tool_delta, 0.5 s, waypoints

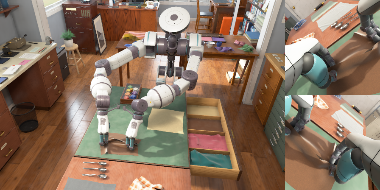R -235 1032 1043, -1 100 0, -3 0 -100, 6, tips 24 52 146, 29 73 150, 6 84 152. L -68 1031 1009, 0 100 -1, 24 1 97, 10, tips 24 -50 147, 30 -76 151, 6 -86 152. Base. Camera 1849, 0 55 84, 100 0 0

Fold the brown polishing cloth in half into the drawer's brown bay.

R501500501500500500537t498473508i501519505m500507503 L501501502500500500534t498525506i500485503m500494502 B500500500
